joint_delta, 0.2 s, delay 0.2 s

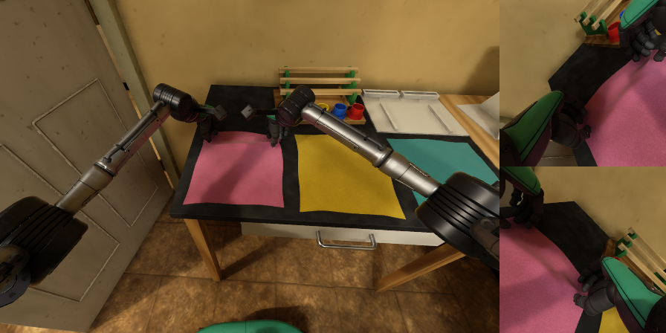R joints 61 26 -58 79 32 -66 42, 639 -103 815, 0 0 -100, 100 8 0, 15, tips 15 30 124, 21 67 125, 4 54 125, -12 53 121, -28 54 109. L joints 56 17 -43 69 34 -62 11, 662 88 815, 1 0 -100, -94 35 -1, 16, tips 16 -34 123, 21 -71 125, 4 -57 125, -12 -60 122, -28 -62 109. Torso joints 233. Base. Head -3 42. Camera 141 -4 1280, 64 -4 -76, -5 -100 1

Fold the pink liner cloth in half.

R500500501499499501500485t501511497i500494499m500497499r500501500l501502500 L501500500498501499499496t500498502i500499500m500507501r500509500l501509500 B500500500
